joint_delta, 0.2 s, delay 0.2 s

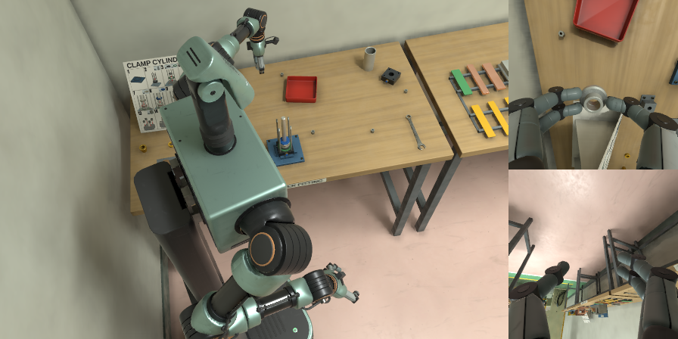R joints -46 0 122 9 -46 -108, 284 -207 946, 51 12 -85, -23 97 0, 70, tips 0 -44 145, 12 43 147, -12 43 147. L joints 26 52 38 46 -80 35, 413 700 1016, 0 0 -100, -27 -96 0, 30, tips 0 25 130, 12 -22 131, -12 -22 131. Torso joints 943. Base. Camera -49 -563 2317, 15 53 -84, 91 -40 -9

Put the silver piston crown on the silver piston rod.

R501500500500499500499t500501500i500500500m500500500 L378533677575469611485t500496499i500503499m500503499 B500500500
